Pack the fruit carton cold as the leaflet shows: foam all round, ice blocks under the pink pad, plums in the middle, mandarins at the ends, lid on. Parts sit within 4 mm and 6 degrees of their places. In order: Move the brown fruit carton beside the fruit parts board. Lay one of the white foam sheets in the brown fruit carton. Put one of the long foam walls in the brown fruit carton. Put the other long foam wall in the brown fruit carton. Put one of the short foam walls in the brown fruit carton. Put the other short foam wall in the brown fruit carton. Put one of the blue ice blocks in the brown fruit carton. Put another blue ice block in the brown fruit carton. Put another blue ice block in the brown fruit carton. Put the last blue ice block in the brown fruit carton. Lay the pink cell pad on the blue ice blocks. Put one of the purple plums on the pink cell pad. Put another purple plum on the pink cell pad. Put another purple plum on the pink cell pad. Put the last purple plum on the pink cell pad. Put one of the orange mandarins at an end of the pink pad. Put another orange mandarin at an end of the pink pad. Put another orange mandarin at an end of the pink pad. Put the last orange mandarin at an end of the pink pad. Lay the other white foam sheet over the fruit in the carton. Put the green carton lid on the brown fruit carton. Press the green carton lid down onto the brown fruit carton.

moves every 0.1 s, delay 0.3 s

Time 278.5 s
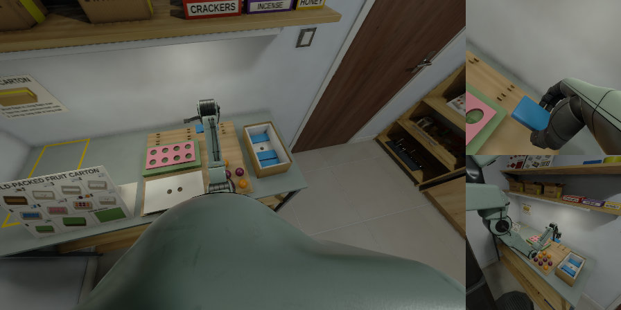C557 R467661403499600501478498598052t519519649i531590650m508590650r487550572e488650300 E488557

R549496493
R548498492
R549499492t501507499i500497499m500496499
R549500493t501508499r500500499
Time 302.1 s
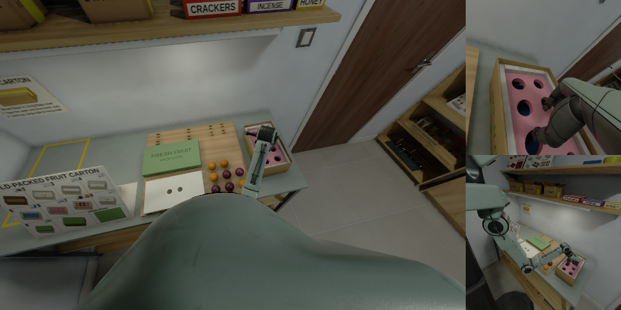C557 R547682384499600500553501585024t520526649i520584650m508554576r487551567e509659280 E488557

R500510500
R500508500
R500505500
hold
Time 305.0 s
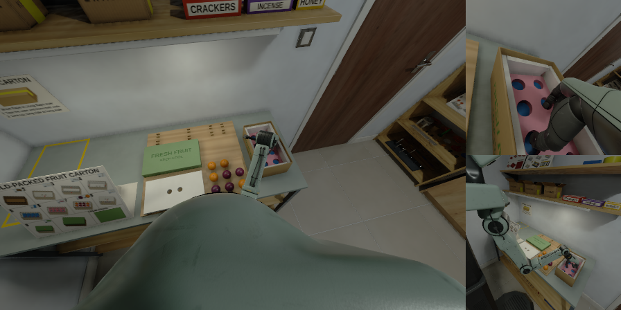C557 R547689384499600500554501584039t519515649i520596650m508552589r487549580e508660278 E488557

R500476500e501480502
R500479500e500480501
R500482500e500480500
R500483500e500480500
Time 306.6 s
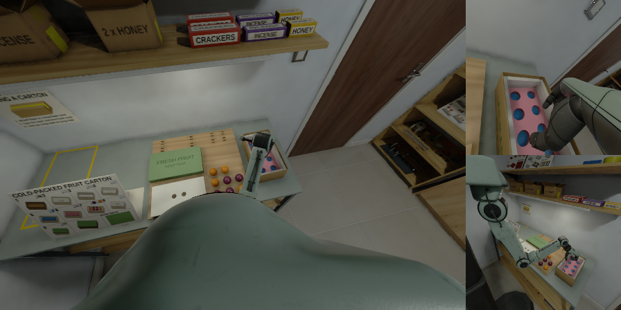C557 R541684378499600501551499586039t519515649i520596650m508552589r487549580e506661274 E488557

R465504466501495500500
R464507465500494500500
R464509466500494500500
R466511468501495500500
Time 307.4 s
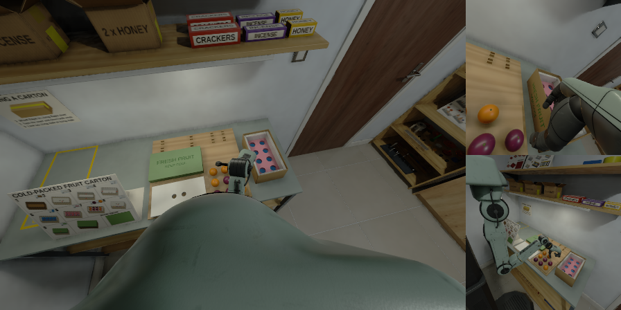C557 R513686351502600505538495592039t519515649i520596650m508552589r487549580e496666242 E488557

R499528500
R500524500
R500520499
R500517499
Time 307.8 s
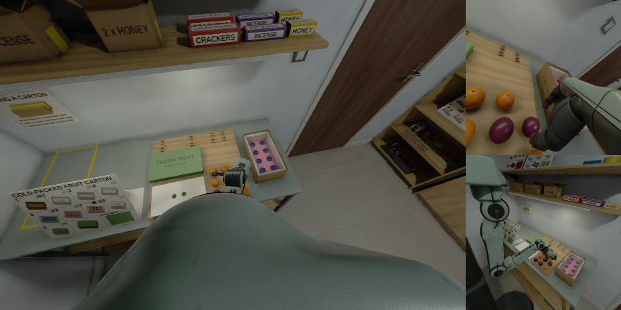C557 R509699347501600504536496593039t519515649i520596650m508552589r487549580e496665231 E488557

R500513500
R500510500
R500506500
R500502500
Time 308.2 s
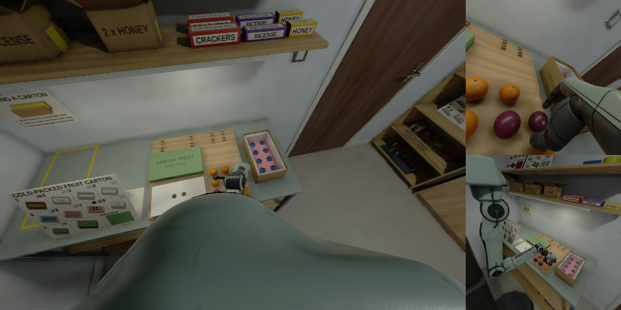C557 R509708347501600504536496593039t519515649i520596650m508552589r487549580e495664229 E488557

hold
hold
Rt500502500i500498500
Rt500505500i500495500
Rt500509500i500492500
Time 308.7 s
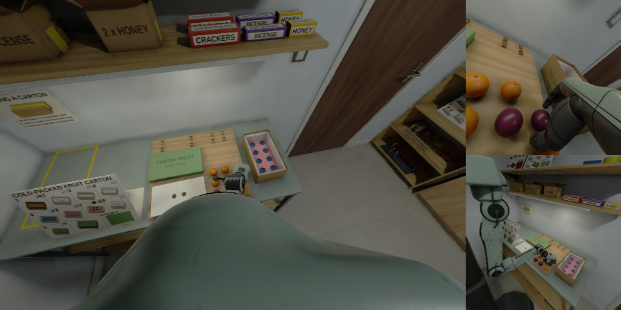C557 R509710347501600504536496593039t519515649i520596650m508552589r487549580e495664229 E488557

Rt500511500i500490500
Rt500511500i501489500
Rt500499500i500499500
Rt501502499i501496499m500500498r500500498
Rt501507498i501493498m500500496r500500496
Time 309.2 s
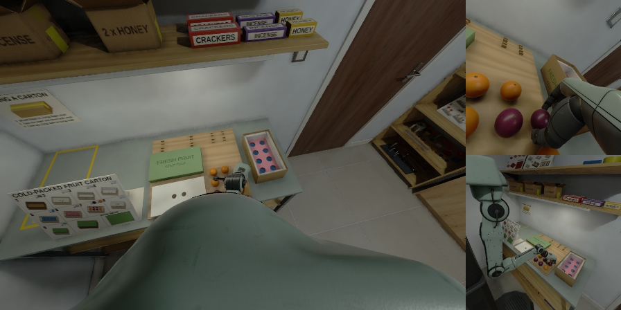C557 R509710347500600504536496593028t519523649i520588650m508552589r487549580e495664229 E488557

Rt501509498i501492498
Rt500511499i500491499m500500496r500500496
Rt500510499m500500496r500500497
Ri501491499m500500496r500500497
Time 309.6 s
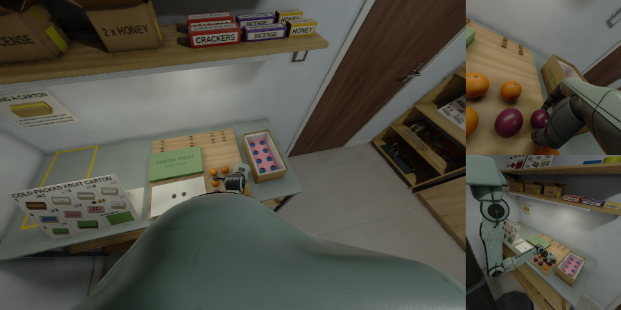C557 R509710347500600504536496593027t520523648i520587650m508552587r487549577e495664229 E488557

Rt501510498i502489498m500500496r500501497
R500499500m500500496r500501497
R500495500
R501489500i501490498m500501497r500501497
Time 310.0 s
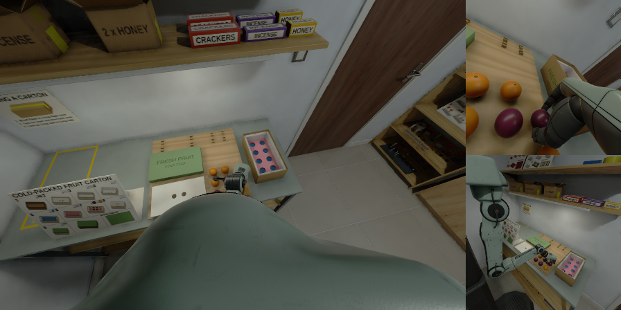C557 R509710347500600504536496593025t520525649i520586650m508552582r487549573e495664229 E488557

R501482500
R500476500
R499469500m500501498r500501498
R499463501
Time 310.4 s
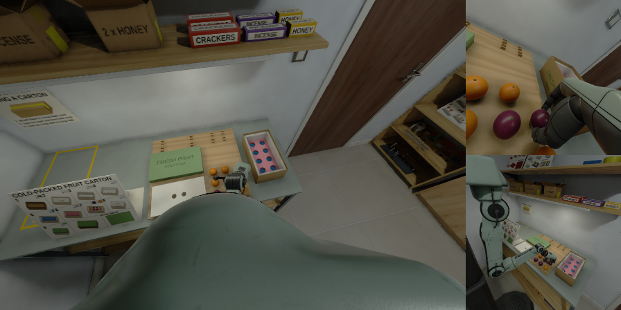C557 R509706347500600505536496593025t520525648i520586650m508553578r487550569e495664229 E488557

R502459504500499500500
R506459509500498500500
R514469522499496500500
R521482534499494500500
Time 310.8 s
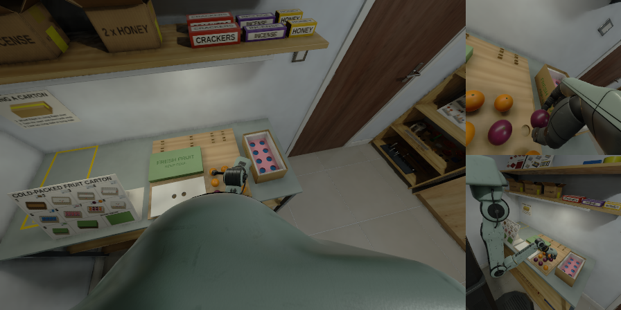C557 R509692347500600505536495593026t520525648i520586650m508554575r487551567e496665232 E488557

R526491541499494500500
R527495542500494500500
R528495541501493499500
R528495540501493499500
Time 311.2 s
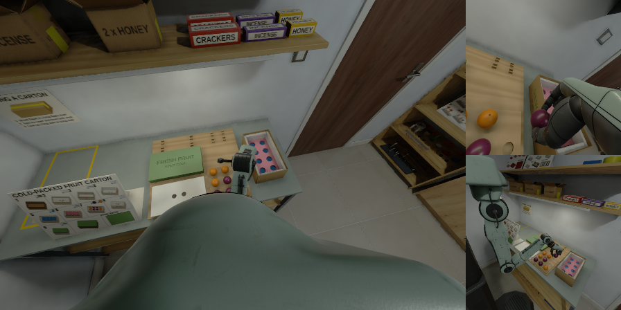C557 R516680358500600504529496596026t520525648i520586650m508554575r487551567e497666247 E488557

R527496540501493500500
R525499539501494500500
R522509532501495500500
R517520524501496499500
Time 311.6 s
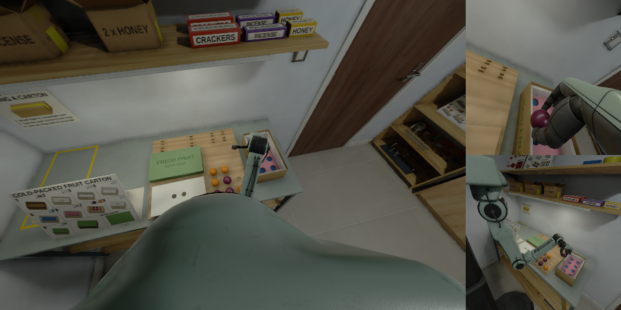C557 R528679377500600504519496598026t520525648i520586650m508554575r487551567e503663267 E488557

R508528512
R501530503
R499528499
R499524499
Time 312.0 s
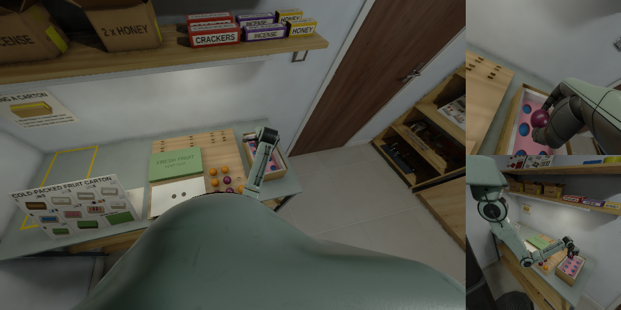C557 R537684389500600504512496599026t520525648i520586650m508554575r487551567e509659280 E488557

R499521500
R500519499
R500515499
R500510500
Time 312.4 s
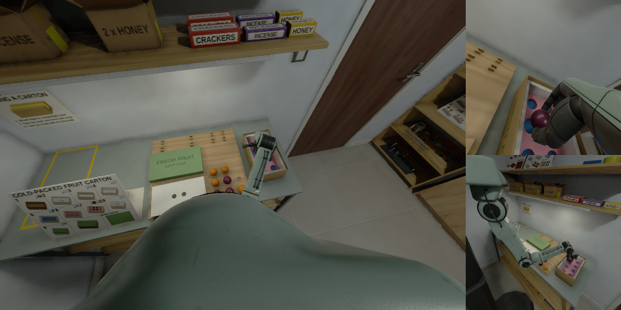C557 R537696390500600504512496599026t520525648i520586650m508554575r487551567e508660277 E488557

R500505500500500500500
hold
hold
hold
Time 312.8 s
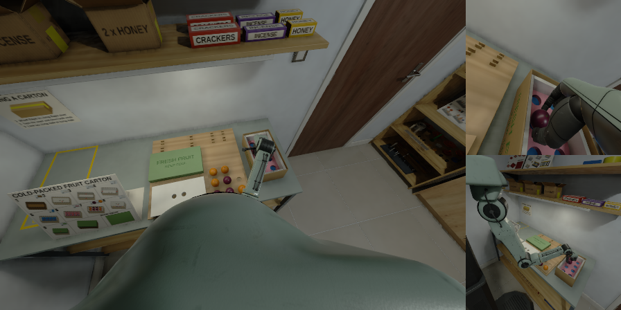C557 R537702390500600504512496599026t520525648i520586650m508554575r487551567e508660276 E488557

hold
R500501500
R499503501
R499503501
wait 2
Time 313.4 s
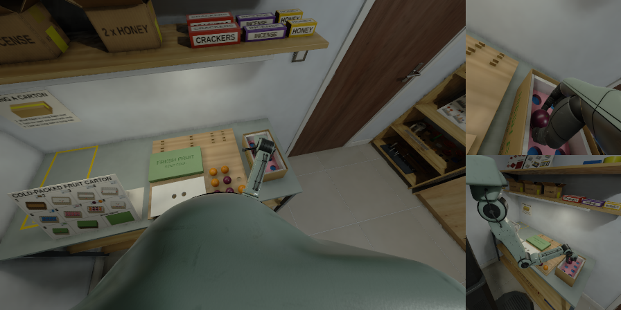C557 R537702390500600504512496599026t520525648i520586650m508554575r487551567e508660276 E488557

R500500500t500507499i501493499
Rt500502500i500498500
Rt500499500i500501500
hold
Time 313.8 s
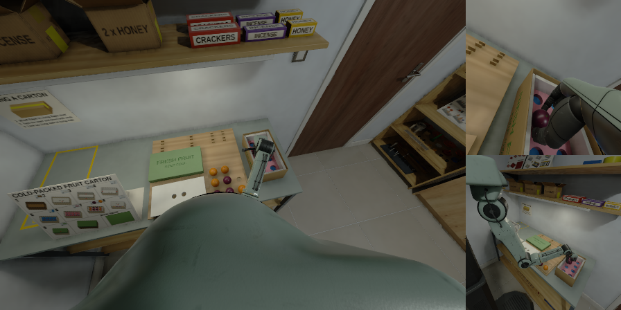C557 R537703390500600504512496599026t520525648i520586650m508554575r487551567e508660276 E488557

Rt500499500i500501500
Rt500499500
Rt500497500i500503500
Rt500493500i500508500m500499504r500499504
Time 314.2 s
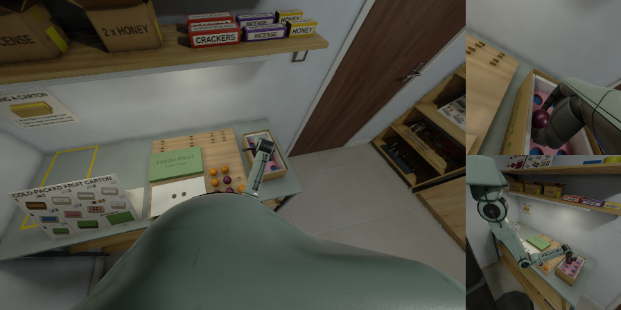C557 R537703390500600504512496599028t520523648i520587650m508554575r487551567e508660276 E488557

Rt500494500i500507500m500498508r500498506
Rt500497500m500499510r500499506
Ri500501500m500499508r500499507
Rm500500506r500499506
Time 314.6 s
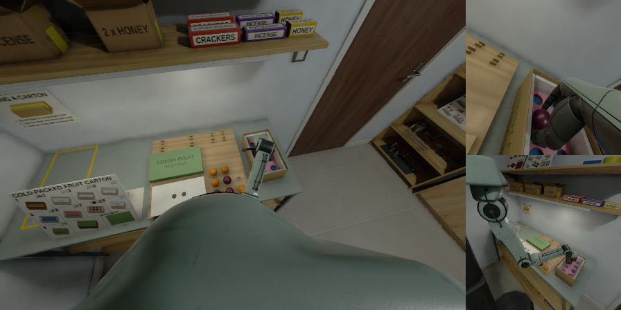C557 R537703390500600504512496599035t520519648i520593650m508553577r487551569e508660276 E488557

Rm500500504r500499505
Rr500499503
hold
hold
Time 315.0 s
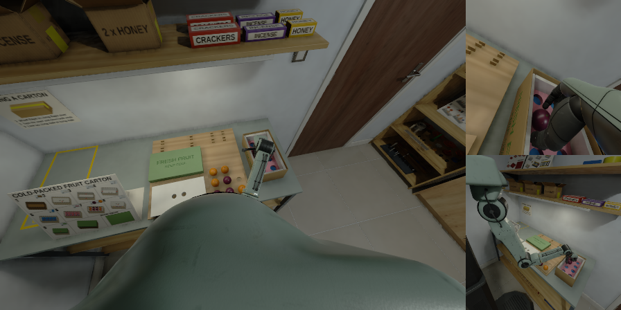C557 R537703390500600504512496599037t520517648i520595650m508552588r487549577e508660276 E488557

R500495500
R500489500
R500481500
R500474500
R499466499
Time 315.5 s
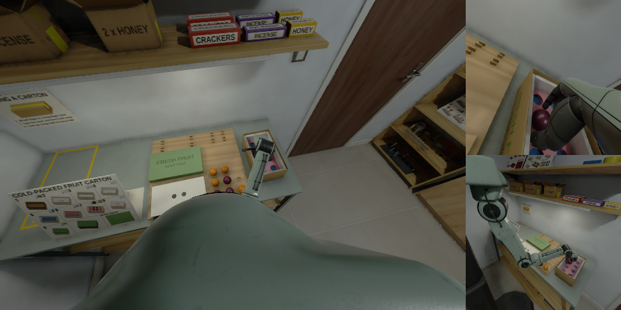C557 R537702390500600504512496599037t520517648i520595650m508552589r487548580e508660276 E488557

R496463496500498500500
R487471486500492500500
R476483475499486501500
R470494469499483501500
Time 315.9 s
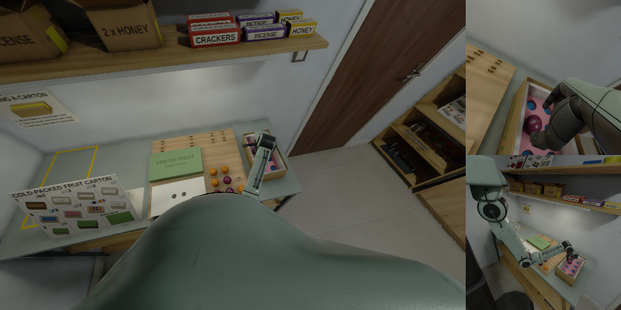C557 R537691390500600505512495599037t520517648i520595650m508552589r487548580e508660278 E488557

R469500468499483500500
R469503469499482500500
R470504469499482501500
R471504469499482501500
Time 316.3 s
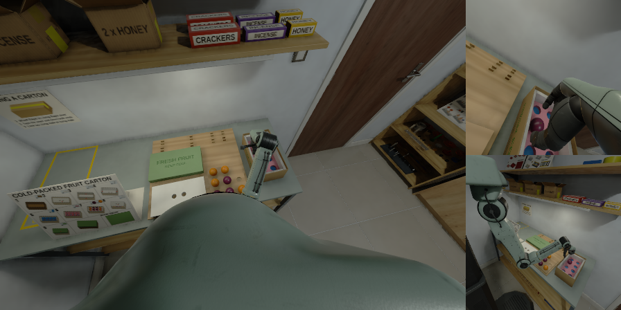C557 R528682381499600505494495600037t520517648i520595650m508552589r487548580e507661273 E488557

R471504469499482501500
R470504469499482501500
R470504469499482501500
R470504469499482500500
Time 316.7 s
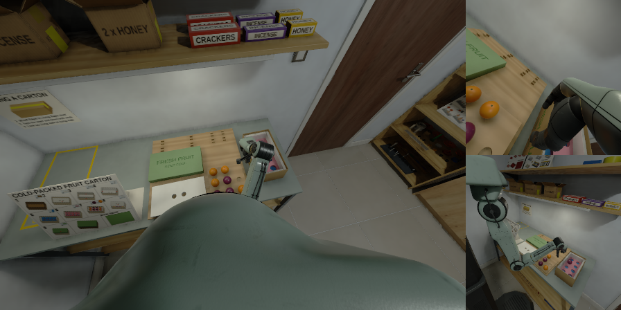C557 R515683367499600505468495595037t520517648i520595650m508552589r487548580e503664262 E488557

R471505470499482500500
R474513473499484501500
R478523477499488501500
R486530486499493501500
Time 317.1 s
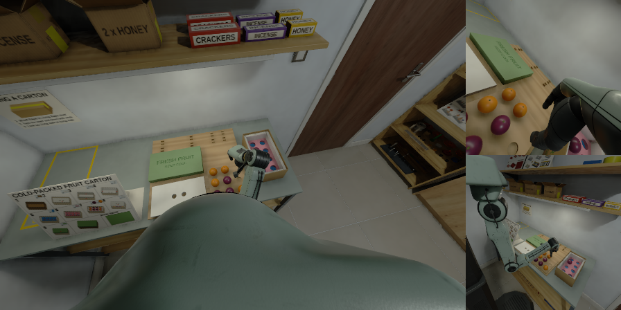C557 R501684354498600504444496583037t520517648i520595650m508552589r487548580e499665253 E488557

R495532495
R499530499
R500525500
R500520500
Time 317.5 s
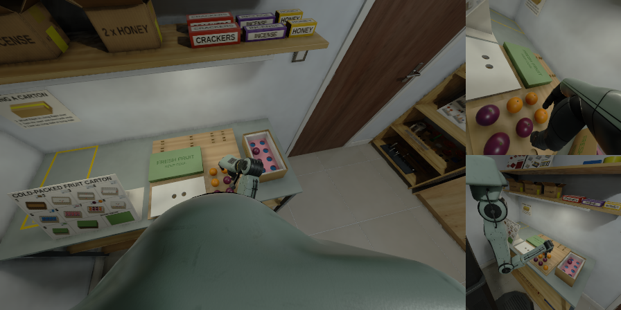C557 R492693344497600503430496571037t520517648i520595650m508552589r487548580e496666245 E488557

R500517499
R500514499
R500511500
R500506500
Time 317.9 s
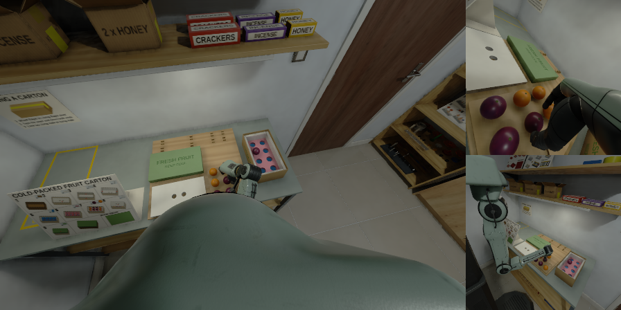C557 R492705344497600502430496571037t520517648i520595650m508552589r487548580e496666242 E488557

hold
hold
hold
hold
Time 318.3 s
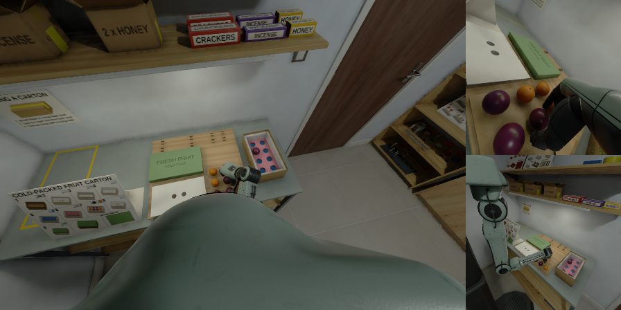C557 R492710344497600502430496571037t520517648i520595650m508552589r487548580e495666241 E488557

R499500499500499500500
R498500497
hold
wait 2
Rt500503500i500497500
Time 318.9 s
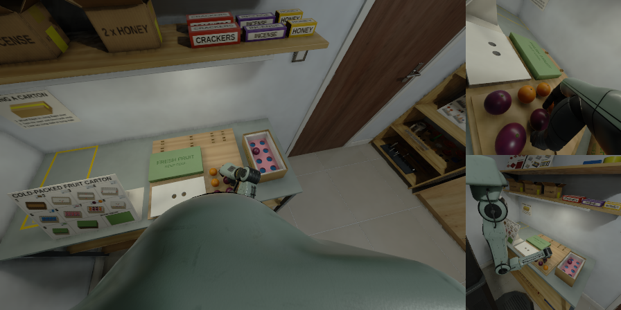C557 R491709343497600502429496570037t520517648i520595650m508552589r487548580e495666241 E488557

Rt500507500i500493500
Rt500510500i500490500
Rt500511500i501489500
Rt500499500i500499500
Rt500502499i500495499m500500498r500501498
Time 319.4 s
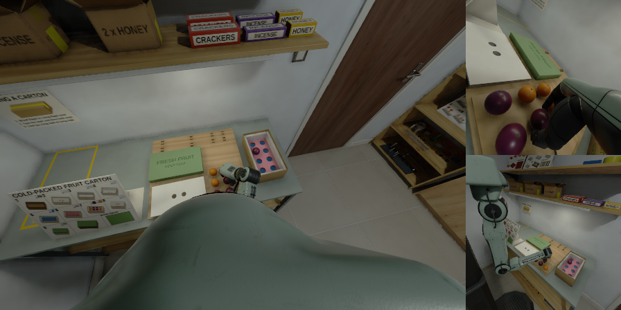C557 R491709343497600502429496570031t520522648i520591650m508552589r487548580e495665240 E488557

Rt501507498i501492498m500500496r500500496
hold
Rt501511499i501490499m500500496r500500496
Rm500500496r500500497
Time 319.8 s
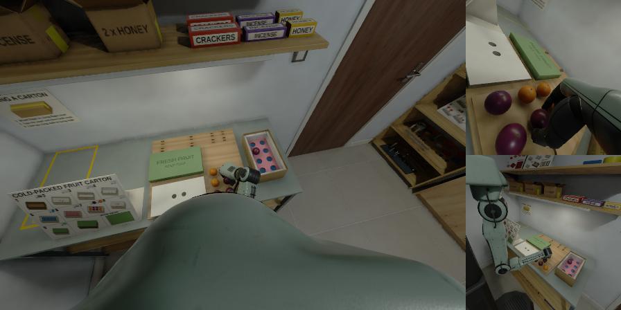C557 R491709343497600502429496570028t520523648i520588650m508552588r487549578e495665240 E488557

Rm500500496r500500497
Ri501490498m500500496r500501497
Rm500500496r500501497
R500497500
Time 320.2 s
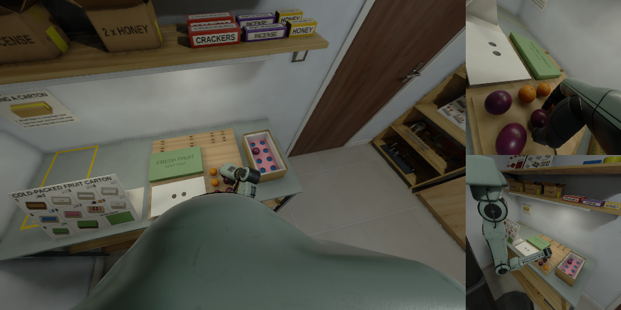C557 R491710343497600502429496570025t520525649i520587650m508552583r487548574e495665240 E488557

R499492500t500510498m500501497r500501497
R499485500
R500479499
R500471499m500501499r500502499
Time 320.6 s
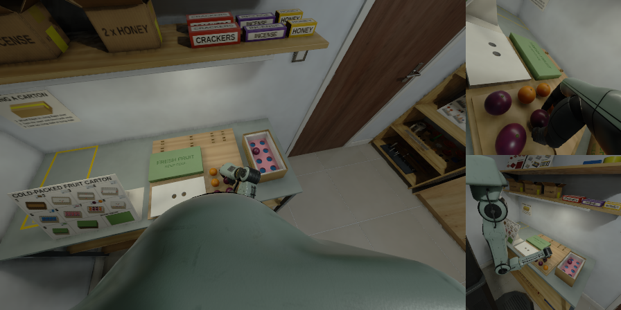C557 R491709343497600502429496570025t520525649i519586650m508552578r487549570e495666240 E488557

R499464499
R503459502500501500500
R509457508
R519464518499502500500
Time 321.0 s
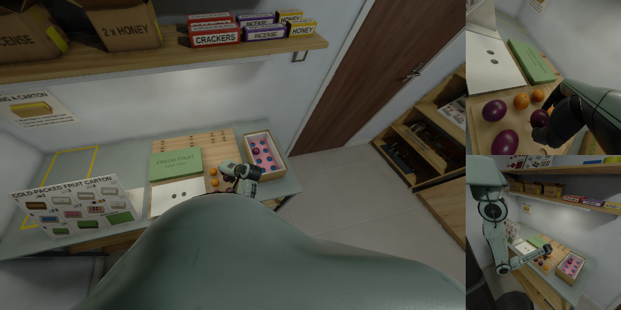C557 R491698343497600503429496571025t520525648i519586650m508554576r487551568e495666242 E488557

R531479528499504500500
R539491533499505500500
R540496533500506500500
R539497532500506500500
